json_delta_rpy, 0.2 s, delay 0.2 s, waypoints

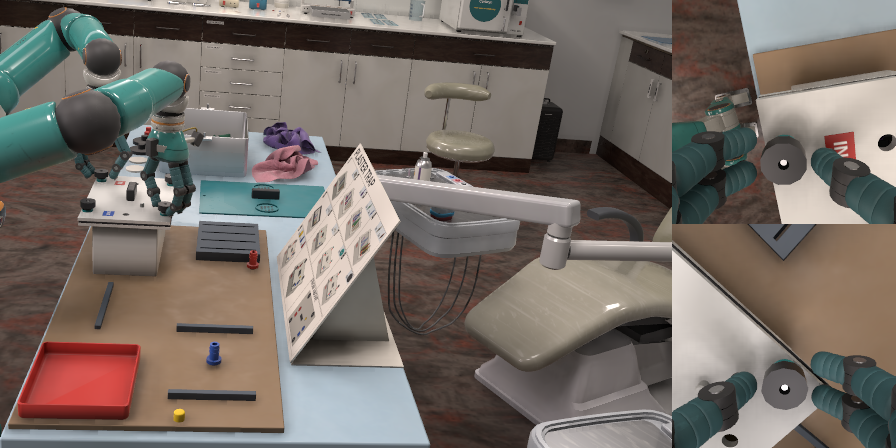R 474 51 153, 0 0 -100, 73 -69 0, 33, tips 0 -26 145, 12 25 147, -12 25 147. L 331 220 153, -1 1 -100, 98 -22 -1, 33, tips 0 26 145, 12 -25 147, -12 -24 147. Base. Camera 571 -1431 720, 14 92 -37, 99 -11 10

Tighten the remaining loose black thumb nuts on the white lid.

{"right": {"position": {"x": -1.1, "y": -1.0, "z": 0.0}, "rotation": {"roll": 0.0, "pitch": 0.0, "yaw": 51.8}, "grip": 0.27, "thumb": {"thumb_x": 0.0, "thumb_y": -0.1, "thumb_z": 0.0}, "index": {"index_x": 0.0, "index_y": 0.3, "index_z": 0.0}, "middle": {"middle_x": 0.0, "middle_y": -0.2, "middle_z": 0.0}}, "left": {"position": {"x": -0.1, "y": 0.8, "z": 0.4}, "rotation": {"roll": 0.0, "pitch": -0.4, "yaw": 51.8}, "grip": 0.27, "thumb": {"thumb_x": 0.0, "thumb_y": 0.5, "thumb_z": -0.1}, "index": {"index_x": 0.0, "index_y": -0.2, "index_z": 0.0}, "middle": {"middle_x": 0.0, "middle_y": 0.2, "middle_z": 0.0}}, "base": {"forward": 0.4, "left": 0.6, "turn_left": 0.0}}
